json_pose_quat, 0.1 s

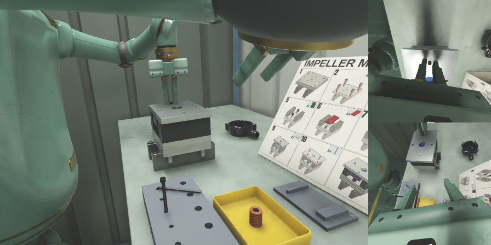R 510 -117 248, -23 67 -71, 95 32 0, 70. L 416 179 169, 0 0 -100, 98 -20 0, 15. Base. Camera 265 -479 287, 26 92 -27, 95 -29 -7
{"right": {"position": [0.510, -0.117, 0.248], "rotation": [0.312, -0.540, -0.750, -0.222], "gripper": 0.070}, "left": {"position": [0.416, 0.179, 0.169], "rotation": [0.001, -0.773, -0.634, 0.002], "gripper": 0.015}, "base": [0.000, 0.000, 0.000]}

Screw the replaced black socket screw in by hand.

{"right": {"rotation": [0.312, -0.539, -0.750, -0.222]}, "left": {"position": [0.417, 0.179, 0.169], "rotation": [0.001, -0.665, -0.747, 0.002]}}
